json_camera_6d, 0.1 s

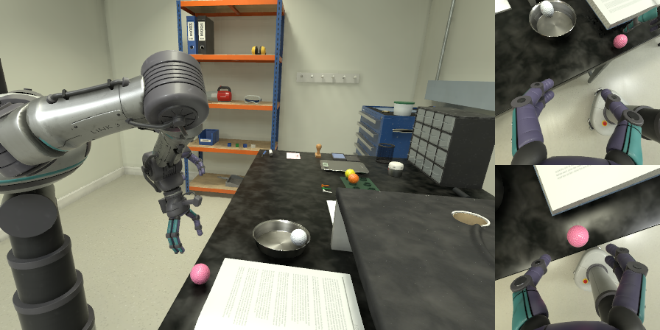R -123 159 596, 29 95 15, -42 26 -87, 61, tips 0 -37 96, 8 36 97, -8 36 97. L -156 26 793, 47 86 -18, -67 22 -71, 53, tips 0 33 96, 8 -32 97, -8 -32 97. Camera 433, 2 -95 -30
{"right": {"position": [-0.123, 0.159, 0.596], "rotation": [0.858, -0.190, -0.478, -0.424, 0.264, -0.866], "gripper": 0.061, "thumb": [0.000, -0.037, 0.096], "index": [0.008, 0.036, 0.097], "middle": [-0.008, 0.036, 0.097]}, "left": {"position": [-0.156, 0.026, 0.793], "rotation": [0.572, -0.460, -0.679, -0.670, 0.216, -0.710], "gripper": 0.053, "thumb": [0.000, 0.033, 0.096], "index": [0.008, -0.032, 0.097], "middle": [-0.008, -0.032, 0.097]}}

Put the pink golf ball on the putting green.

{"right": {"position": [-0.123, 0.162, 0.597], "rotation": [0.857, -0.189, -0.479, -0.425, 0.264, -0.866], "gripper": 0.062, "thumb": [0.000, -0.037, 0.096], "index": [0.008, 0.036, 0.096], "middle": [-0.008, 0.037, 0.097]}, "left": {"position": [-0.156, 0.026, 0.793], "rotation": [0.572, -0.460, -0.679, -0.670, 0.216, -0.710], "gripper": 0.053, "thumb": [0.000, 0.033, 0.096], "index": [0.008, -0.032, 0.097], "middle": [-0.008, -0.032, 0.097]}}
